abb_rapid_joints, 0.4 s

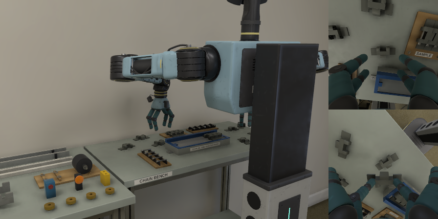R joints 65 85 -86 138 74 -78 -79, 314 -283 95, 0 0 -100, -68 73 0, 112, tips 19 -92 115, 19 92 115, -19 28 133, -19 -24 133. L joints 84 30 -99 93 -96 78 -17, 478 96 92, 0 0 -100, 16 -99 0, 61, tips 19 39 131, 19 -39 131, -19 -39 131, -19 39 131. Torso joints 767. Base. Camera -739 828 483, 83 -51 -22, -52 -85 1
T_ROB_R: MoveAbsJ [65.4,85.2,-85.7,137.9,73.6,-78.1,-78.5], vmax, fine, tool0;
T_ROB_R: g_MoveTo 111.7;
T_ROB_R: Set_thumb [18.6,-92.1,115.2];
T_ROB_R: Set_index [18.6,91.8,115.0];
T_ROB_R: Set_middle [-18.6,28.5,133.1];
T_ROB_R: Set_ring [-18.6,-24.3,133.4];
T_ROB_L: MoveAbsJ [84.5,30.4,-99.1,93.2,-95.8,78.4,-17.0], vmax, fine, tool0;
T_ROB_L: g_MoveTo 61.5;
T_ROB_L: Set_thumb [18.6,38.8,130.9];
T_ROB_L: Set_index [18.6,-38.8,130.7];
T_ROB_L: Set_middle [-18.6,-38.8,130.7];
T_ROB_L: Set_ring [-18.6,38.6,130.6];
Set_torso [767.3];
Set_base [0.0,0.0,0.0];

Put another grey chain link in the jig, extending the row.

T_ROB_R: MoveAbsJ [69.5,68.5,-88.1,134.0,72.5,-82.8,-85.8], vmax, fine, tool0;
T_ROB_R: Set_thumb [18.6,-92.2,114.7];
T_ROB_R: Set_index [18.6,91.8,115.5];
T_ROB_R: Set_middle [-18.6,14.0,130.4];
T_ROB_R: Set_ring [-18.6,-11.0,130.2];
T_ROB_L: MoveAbsJ [84.2,30.3,-99.3,93.1,-96.0,78.2,-17.0], vmax, fine, tool0;
T_ROB_L: g_MoveTo 62.0;
T_ROB_L: Set_thumb [18.6,39.2,130.6];
T_ROB_L: Set_index [18.6,-39.2,130.7];
T_ROB_L: Set_middle [-18.6,-39.2,130.7];
T_ROB_L: Set_ring [-18.6,39.0,130.6];
Set_torso [769.9];
